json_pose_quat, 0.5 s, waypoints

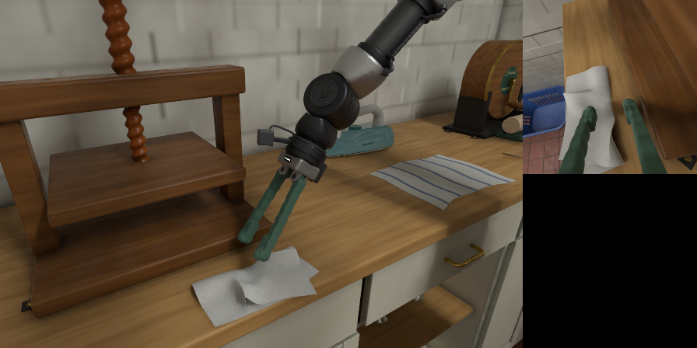R 524 -442 48, 57 -1 -82, -3 -100 -1, 43. Camera 740 -28 372, -45 -80 -39, -87 50 -2
{"arm": {"position": [0.524, -0.442, 0.048], "rotation": [0.002, -0.954, 0.017, -0.298], "gripper": 0.043}}

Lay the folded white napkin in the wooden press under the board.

{"arm": {"position": [0.487, -0.430, 0.049], "rotation": [0.001, -0.999, 0.054, -0.006]}}
